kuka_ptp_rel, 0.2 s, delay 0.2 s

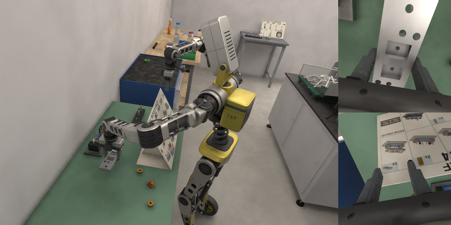R joints 120 15 -98 99 -61 86 -124, 366 5 302, 0 0 -100, -42 91 0, 44. L joints 101 80 -122 96 -91 69 -53, 382 461 66, 0 1 -100, -93 -37 0, 58. Torso joints 484. Base. Camera -248 1038 910, 41 -73 -55, -83 -54 9

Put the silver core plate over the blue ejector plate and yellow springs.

L: PTP_REL {A1 -0.25, A2 -6.78, A3 2.20, A4 -5.53, A5 3.18, A6 1.78, A7 1.56}
L: GRIP(47.9)
